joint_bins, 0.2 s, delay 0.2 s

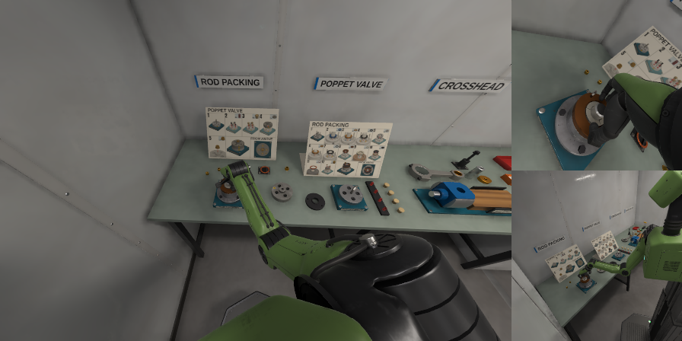R joints 24 -2 80 -66 -3, 622 -133 95, 1 0 -100, 100 6 1, 34, tips 13 14 111, 15 81 113, 6 45 63, -10 44 55. Torso joints 854. Base. Head -26 49. Camera 119 -34 757, 60 -29 -75, -44 -90 0

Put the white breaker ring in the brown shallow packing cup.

129 129 141 114 128 98 128 127 129 127 129 129 128 128 128 128 128 128 128 128 128 128 128 128
